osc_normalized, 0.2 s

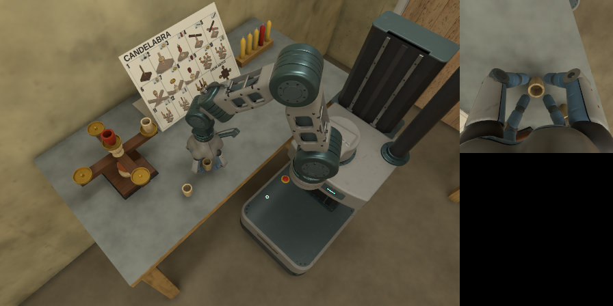R 382 -264 45, 0 1 -100, 96 27 0, 46, tips 0 -33 157, 33 0 158, 0 33 158, -33 0 158. Base. Camera 688 142 938, -37 -36 -86, -71 70 1

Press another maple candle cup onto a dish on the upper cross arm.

[0.000, -0.002, -0.030, 0.000, 0.000, 0.000, 0.56, 0.000, 0.015, 0.000, -0.015, 0.000, 0.000, 0.000, -0.018, 0.000, 0.019, 0.000, 0.000, 0.000, 0.000, 0.000]
